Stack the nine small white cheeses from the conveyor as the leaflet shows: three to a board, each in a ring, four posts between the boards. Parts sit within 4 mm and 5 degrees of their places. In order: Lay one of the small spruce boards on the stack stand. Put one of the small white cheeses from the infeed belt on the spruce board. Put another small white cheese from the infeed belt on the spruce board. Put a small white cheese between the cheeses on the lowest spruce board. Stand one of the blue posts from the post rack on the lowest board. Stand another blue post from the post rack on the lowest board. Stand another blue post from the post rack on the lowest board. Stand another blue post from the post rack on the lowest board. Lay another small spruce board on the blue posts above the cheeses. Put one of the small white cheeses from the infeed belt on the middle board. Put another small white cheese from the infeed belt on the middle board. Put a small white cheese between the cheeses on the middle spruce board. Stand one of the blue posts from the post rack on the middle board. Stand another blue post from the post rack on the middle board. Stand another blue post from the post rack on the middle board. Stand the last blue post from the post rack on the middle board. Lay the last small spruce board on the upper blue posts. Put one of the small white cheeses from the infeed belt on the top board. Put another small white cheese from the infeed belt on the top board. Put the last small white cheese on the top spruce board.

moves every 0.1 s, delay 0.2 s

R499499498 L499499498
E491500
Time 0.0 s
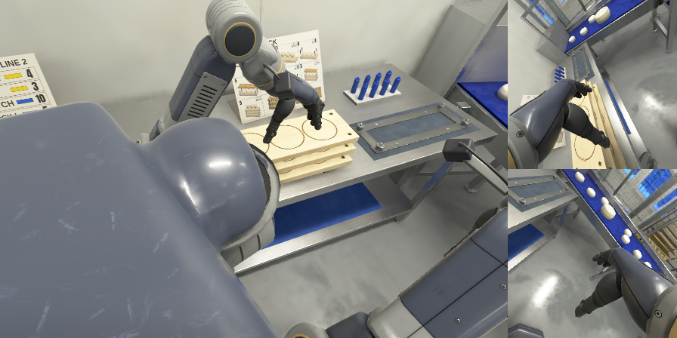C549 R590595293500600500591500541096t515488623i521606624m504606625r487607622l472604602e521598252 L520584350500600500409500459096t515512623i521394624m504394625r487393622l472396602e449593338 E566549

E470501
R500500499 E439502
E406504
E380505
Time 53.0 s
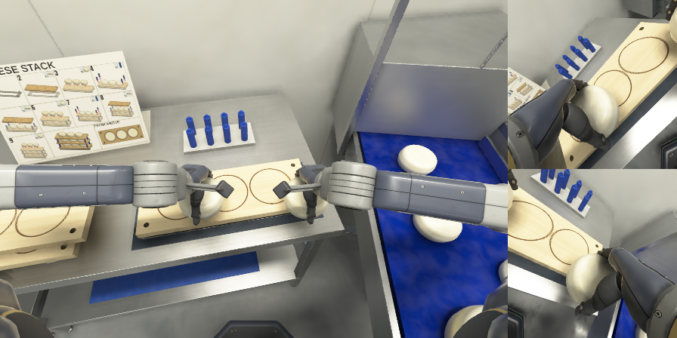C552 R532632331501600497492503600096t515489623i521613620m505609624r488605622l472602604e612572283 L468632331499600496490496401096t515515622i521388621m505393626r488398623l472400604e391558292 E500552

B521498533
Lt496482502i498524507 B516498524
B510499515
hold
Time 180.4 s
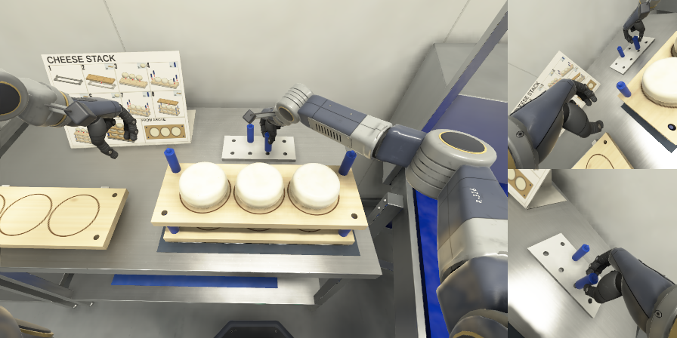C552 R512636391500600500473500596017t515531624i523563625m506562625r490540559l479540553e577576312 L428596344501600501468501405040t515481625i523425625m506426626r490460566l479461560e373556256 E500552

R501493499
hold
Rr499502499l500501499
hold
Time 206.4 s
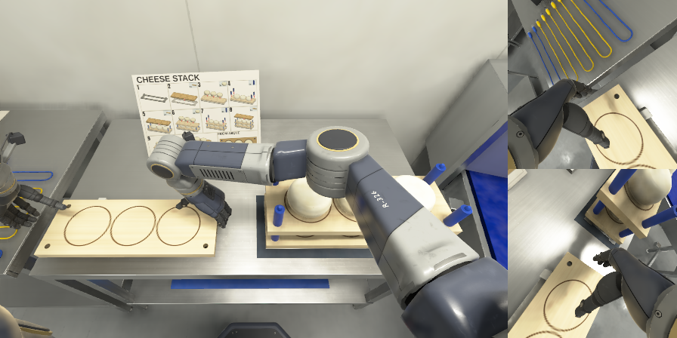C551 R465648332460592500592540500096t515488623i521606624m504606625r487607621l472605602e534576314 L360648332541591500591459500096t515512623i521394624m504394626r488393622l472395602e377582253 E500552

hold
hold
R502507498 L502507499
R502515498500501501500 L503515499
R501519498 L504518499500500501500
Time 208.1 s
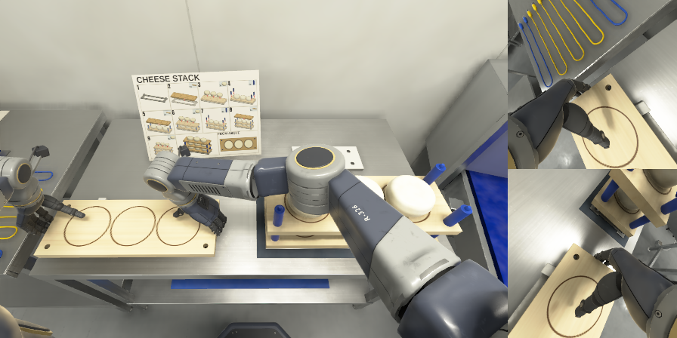C551 R460659332461592500592539499096t515488623i521612622m504613624r487611620l472605602e526582310 L367659331539592500592461500096t515512623i521387621m504387624r488388620l472395602e379588253 E500552

R495483498i500488505m500488503r501492503 L508484500i500513505m500513502r500509502
R495480497i500487505m501486503r501490503 L509481500i500514505m499514502r500510502
R494482497i500486505m501485503r501490503 L509484500i500515505m499515502r500510502
R494488497i500485505m500485502r500489503 L510490501i500515505m500515503r500510503
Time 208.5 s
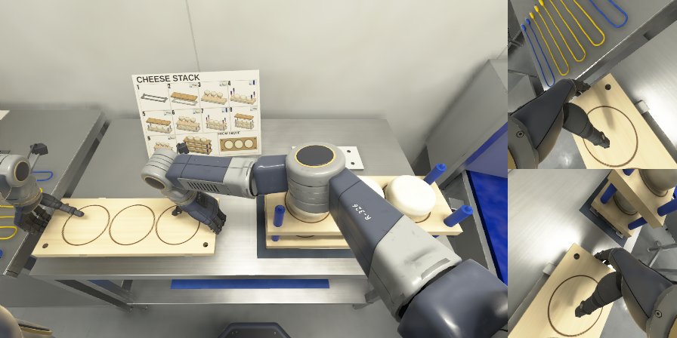C552 R460656332461592500592539499096t515488623i521612622m504613624r487612620l472605602e526581310 L367656331539592500592461500096t515512623i521388622m504387624r487389620l472395602e379587252 E500552

Ri499485505m500485502 Li500516505m500516503r500510503
Ri499485505m500484502r500489502 L511499501i500516505m500516503
Ri499484505m500484502 Li500517505m500517502r500510503
Rm500484502 Li500517505m500517502r500510503
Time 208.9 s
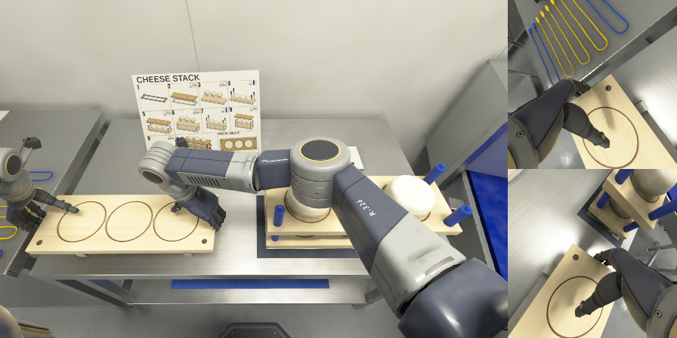C552 R461652332461592500592539499096t515488623i522610623m504610624r488609621l472605602e527579311 L367651331538592500592462500096t515512623i521390623m504389624r487391621l472395602e378585252 E500552

Ri499485505m500484502r500490503 Li500517505m500517502
R491494496i499485504 L513498501i500518505m500518502r500510503
R491485496i499484504m500484501 L513489501i500518505m500518502
R491475497 L513478501i500518505m500518502
R491464497m500483502e498481504 L514467501i500519505m500519502r501510502e496486502
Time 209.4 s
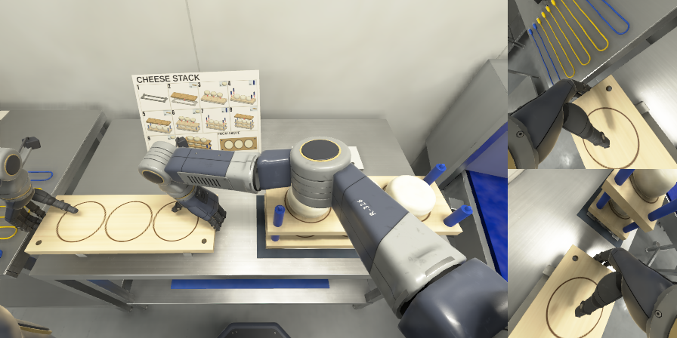C552 R461652332462592501592538499096t515488623i521607624m504608625r487607621l472605602e527579311 L366651331538593500593462500096t515512623i521392623m504391625r487393621l472395602e378585252 E500552

R492456496e499477505 L515459501e495481503
R493453496i499483505m500482502e500478504 L516457501i500519505e495481504
R494453496e500479503 L517457501m500519501e496482505
R495453497r500490502e500479503 L518456501i500519505e497481505
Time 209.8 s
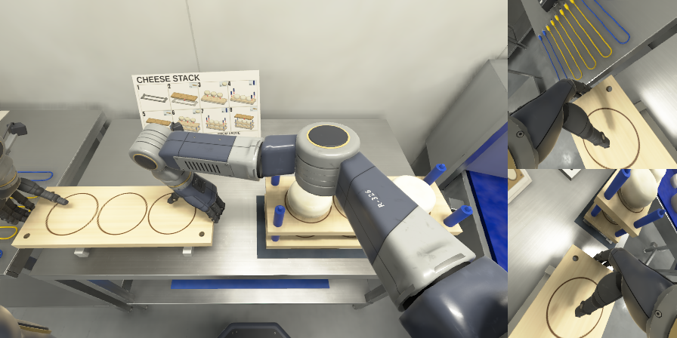C552 R461638332462593501593538499096t515488623i521607624m504608625r487607622l472605602e529572313 L366638331538593500593462500096t515512623i521393624m504392625r488394622l472395602e376579251 E500552

R497454496m501481502e502480502 L520456502
R502455496i500482505r501490502e505480503 L526457502
R508457497m501481501r501490502e512474504 L533460502r500508502e500492509
R519468497e524470505 L544471502r500507502e499484509
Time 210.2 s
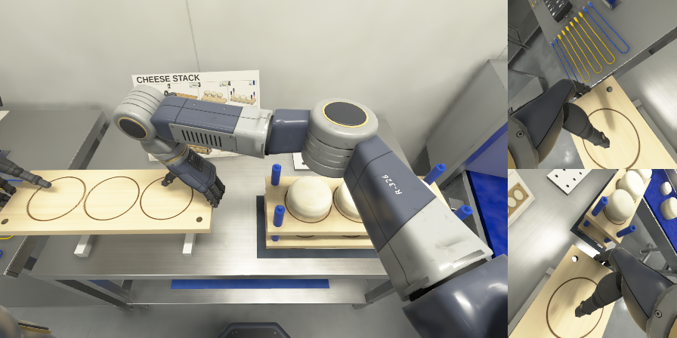C552 R464620332462593501593538499096t515488623i521607624m504608625r487607622l472605602e532564315 L368619331538593500593462501096t515512623i521394624m504393625r488394622l472395602e374569252 E500552

R530481498i499481505m500480501e535467504 L554483503e500477510
R536492498e539468501 L561493502500501496500i500519505m500519501e502478513
R538496498e541474498 L563498502r500507501e503484516
R538498498e541486496 L562500502i499519505e503484520
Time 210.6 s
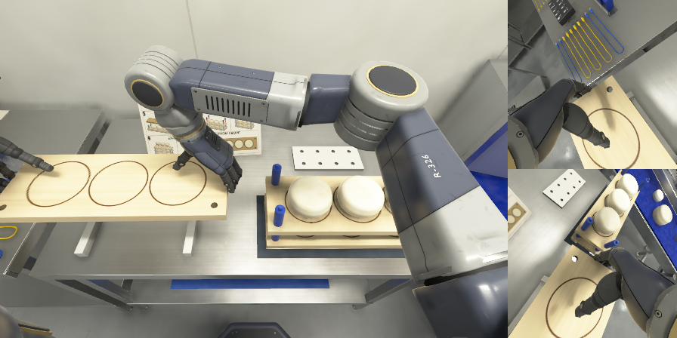C552 R474607333462593501593538499096t515488623i522607624m504607625r488607621l472605602e545550317 L378606331537593501593463501096t515512623i521394624m504393625r488394622l472395602e374560254 E500552

R537498498m500480501e541494495 L562500502e506488523
R537497498r500491502e540498493 L562500502i499519505e507493527
R537498498500499504500e540499490 L562500501r500506502e509487529
R537498499i499481505e539499488 L562499501e512487531
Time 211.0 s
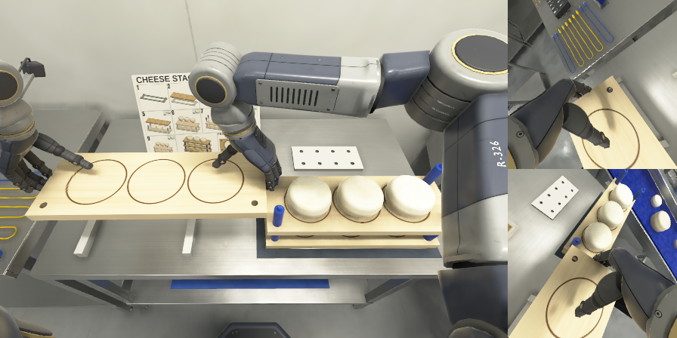C552 R497606333462593501593538499096t515488623i521606624m504607625r488606622l472605602e565542315 L401605333537593501593463501096t515512623i521394624m504394625r487394622l472395602e375553261 E500552

R537498499e538500485 L563499501501502496500r500505502e514495534
R537498499i499481505r500492502e537500482 L563499500e516500536
R537499499e536501480 L562499500e519502538
R537499499m501480502e534501478 L562499501r500505501e523496539
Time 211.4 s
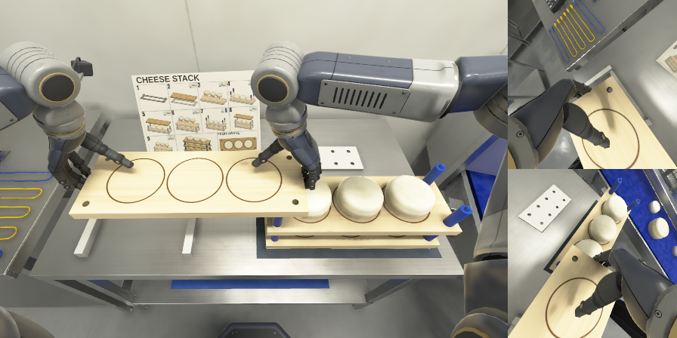C552 R518606334462593501593538500096t515488623i521606624m504607625r487606622l472605602e584541309 L422606333537593501593463501096t515512623i521394624m504393625r487394622l472395602e379548273 E500552

R536499499e532504477 L562500501m501519502e526494538
R536499500r500493502e531513477 L562499500501501495500i500520505e531492537
R536499500e530517476 L562499500i500520505e534494536
R536499499501499503500m500480501e527515474 L562499501e536499536
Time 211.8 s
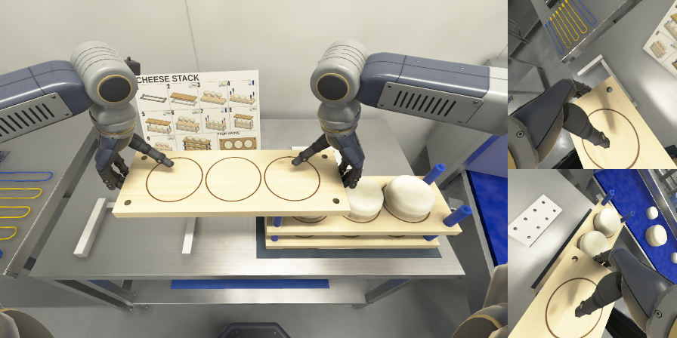C552 R539605334462593501593538499096t515488623i521606624m504606625r487605622l472605602e600541298 L443606334537593501593463501096t515512623i521394624m504393625r487394622l472395602e388545287 E500552

R536500499r500494502e524514473 L562499500e538501534
R536500500e521511473 L561499500m500520501
R535499500e517503473 L561498500r500505501
R535499500e514497473 L561498499
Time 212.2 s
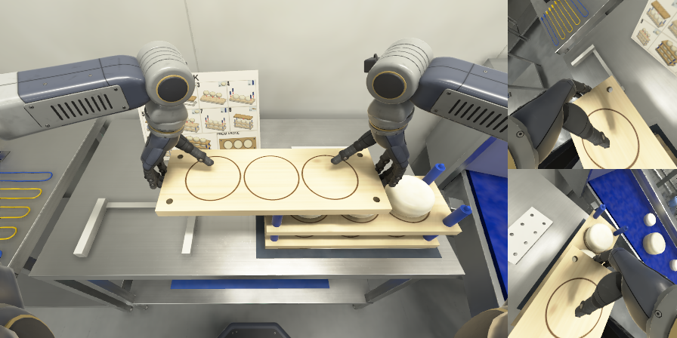C552 R560605335463593501593537499096t515488623i521605624m504606625r487606622l472605602e613546284 L464606335537593502593463501096t515512623i521394624m504393625r487394622l472395602e402543301 E500552

R535500500r501494501e511498476 L561499499i499521505
R535500500501498504500r501495501e510502477 L560499499501500495500m500520501
R534500500m501481501e508504480 L560498499
R534500500i499482504e506506484 L560498499r500504501
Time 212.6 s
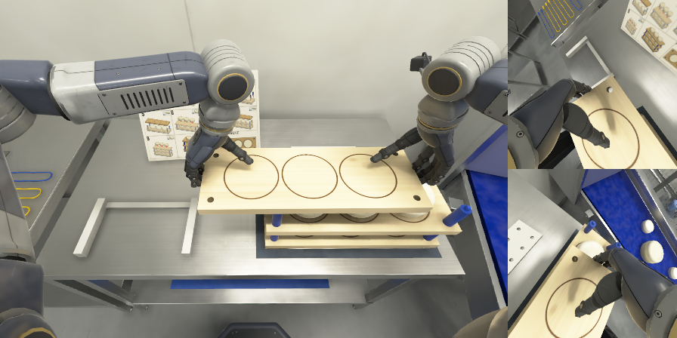C552 R582605336462593502593538499096t515488623i521605624m504606625r487606622l472605602e620545271 L486606336537593502593463501096t515512623i521394624m504393625r488394622l472395602e420543312 E500552

R533501501r500496501e505506486 L559499499
R529502501r500496500e503504491 L555500499m500520501
R523504500 L549502498
R511506500r500497500 L538504497
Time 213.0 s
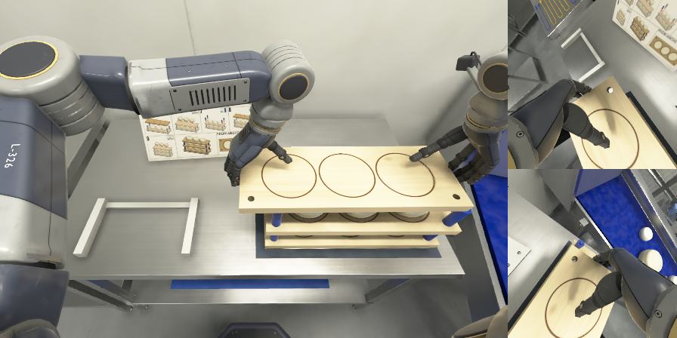C552 R603605337462592502592538500096t515488623i521605624m504606625r488605622l472605602e623547261 L506606337537593502593463501096t515512623i521394624m504393625r487394622l472395602e439545317 E500552

R499507500 L527504497
R491505500m500482501r500498501 L518502497r500503501
L513499496
R484500499500498503500r500498501
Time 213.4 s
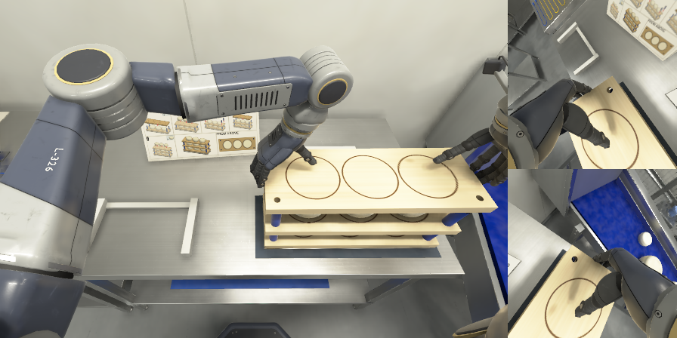C552 R614608337462592502592538500096t515488623i521605624m504605626r488605622l472605602e624549258 L518609337537593503593463501096t515512623i521394624m504394625r487394622l472395602e451547318 E500552

Ri499484503m500483500r500499501
Ri499485503
R485501500
R485506501i499486503m501483501r501499500 L512501498500501496500
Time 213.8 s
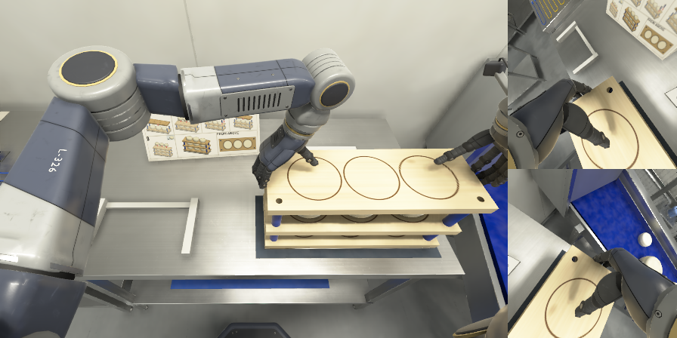C552 R615608337462593502593538500096t515487623i521605624m504605626r487605622l472605602e624549258 L519609337538593503593462501096t515512623i521394624m504394625r487393622l472395602e451548317 E500552

R485511502500498504500i500487503 L512505499500501497500
R485512501m501484501 L512506498
R485510500500498504500i500488503r500499500 L512506497
R484509500i500488503 L511506496
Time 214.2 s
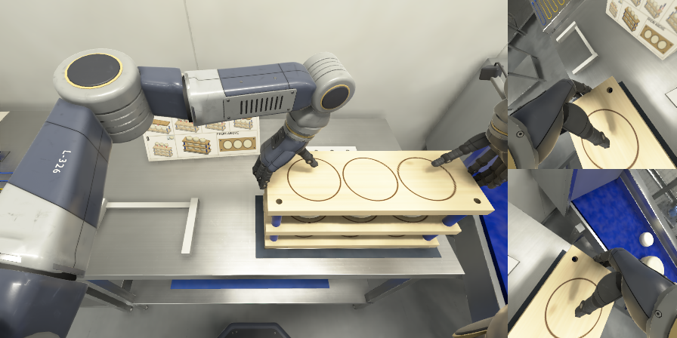C552 R615611337462592502592538500096t515487623i521605624m504605625r488606622l472605602e624550258 L519612338537593503593463501096t515512623i521394624m504394625r487393622l472395602e452548318 E500552

R484508500i500489503 L511505495i499520504
Rr500499500 L511502496
R485504499i499490503m500484502 Lr500502500
R485504500i499490502r499500500
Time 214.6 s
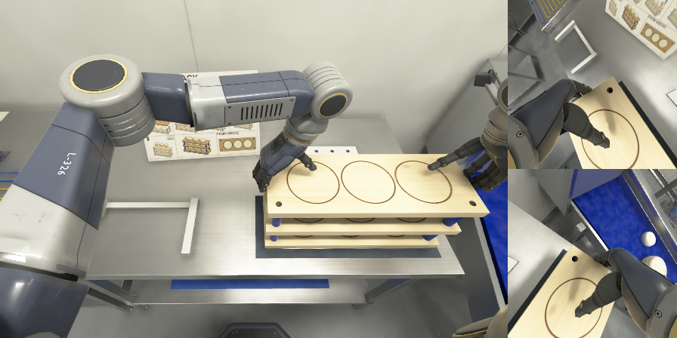C552 R615614338462592502592538500096t515487623i521606624m504606625r488606622l472605602e625552259 L519615338536593503593464501096t515512623i521395624m504395625r488394622l472395602e453550318 E500552

Lm500517501
R486504500 L512500496i499516503r501500500
R491504499i500490503m501483502 L509500496i500515503m500516501
R496504498r500499500 L506500497i500514503r500499500
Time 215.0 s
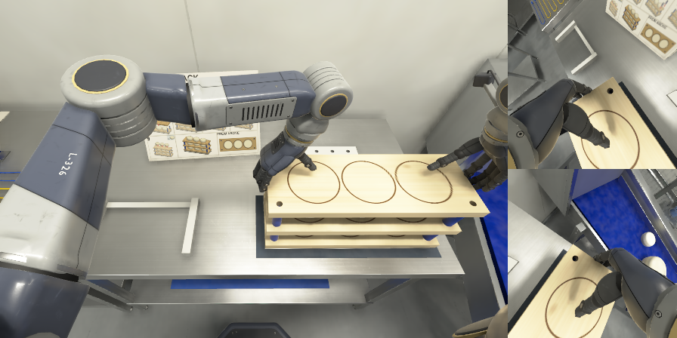C551 R616614338462593502593538500096t515487623i521607624m504607625r487607621l472605602e625553259 L519615338536593503593464501096t515512623i521397625m504396626r488395622l472395602e453550318 E500552

R498503498i500492502e500501500 L504500497i500512502m500514500r499498500
R498503498i500495501 L503500498i499509502m500512500
R498502498i500498500m500489501r500501500 L503500498i499506501m500509500
R499502498i500501499m500492501 L502500498i500503500m500506501
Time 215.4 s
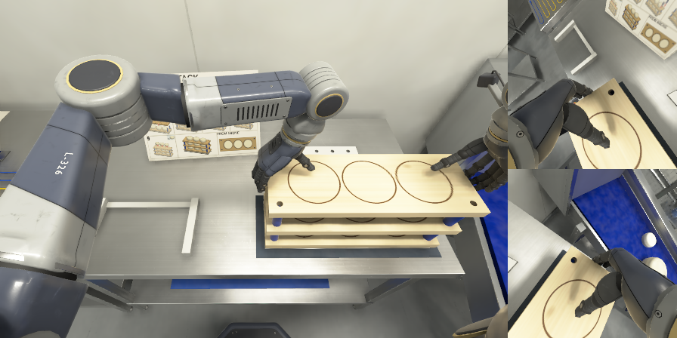C551 R617614338461592501592539501096t515488623i521601626m504601626r487606621l472605602e625552258 L518614338537593503593463501096t515512623i521401626m504401626r488394622l472395602e452550318 E500552

R499502498i500503498m500495500 L502499498i500501500m500504501e497499500
R500501497i500506498m500497500 L500499498i500498499m500502501e498497500
R503499497i500508497m500499500 L497498499i500496498m500501500
R506495498m500502500 L495494499i500494498m500499500
